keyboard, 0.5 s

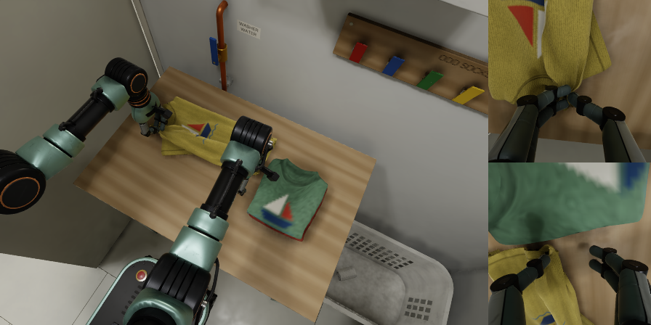R 25 760 291, 0 100 1, -56 0 -83, 59, tips 0 -38 145, 12 38 147, -12 38 146. L -249 775 455, 5 100 2, -43 3 -90, 0, tips 0 6 142, 12 -6 144, -12 -8 144. Base. Camera 1608, 2 91 40, 100 -2 0

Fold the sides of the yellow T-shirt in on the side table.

R> d11 r51 w24 i1 e1 j1
